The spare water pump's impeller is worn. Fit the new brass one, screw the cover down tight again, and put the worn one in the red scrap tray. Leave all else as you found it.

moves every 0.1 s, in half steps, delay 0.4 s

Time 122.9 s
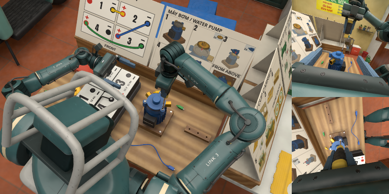C559 R527716388500600500462500407029e573662328 L490730415588500453453500412110e383732394

R499508502498440499500
R503510503498440501500
R504510499499440502500
R501508498500440500500
R502508499500440500500
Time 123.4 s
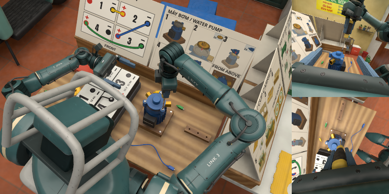C559 R527716387501600501510501400029e573665329 L490730415588500453453500412110e383732394

R501510502498440499500
R502510499500440500500
R499510498501440498500
R502510499500440500500
R502510501498440499500
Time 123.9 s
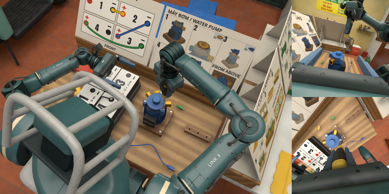C559 R527716388500600501564501423029e575669330 L490730415588500453453500412110e383732394

R502508501498440499500
R501510502498440499500
R500504500498456499500
R500498500
R501498498500500500500
